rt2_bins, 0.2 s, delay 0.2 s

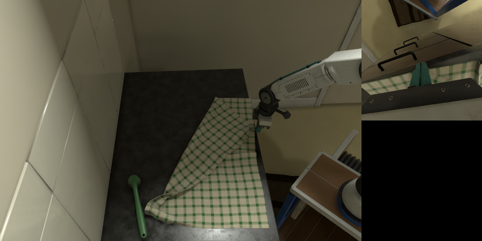R 220 -508 12, 6 -6 -100, 79 62 0, 2. Camera 1033 -153 1096, -44 -46 -77, -69 72 -3

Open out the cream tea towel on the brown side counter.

0 128 128 132 128 128 128 255
